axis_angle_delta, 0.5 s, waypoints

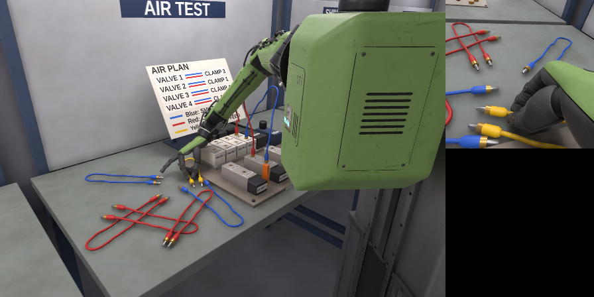R 316 -498 866, -5 43 -90, 99 12 1, 0, tips 20 42 125, 22 59 127, 6 33 91, -17 144 97. Base. Camera 257 429 1361, -5 -92 -39, -100 5 0

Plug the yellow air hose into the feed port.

position: 0.0 0.1 2.3; thumb: -0.2 0.8 -0.3; index: 0.0 -0.5 -0.1; middle: 0.0 0.0 0.0; ring: 0.0 0.0 0.0
base: 0.0 0.0 0.0
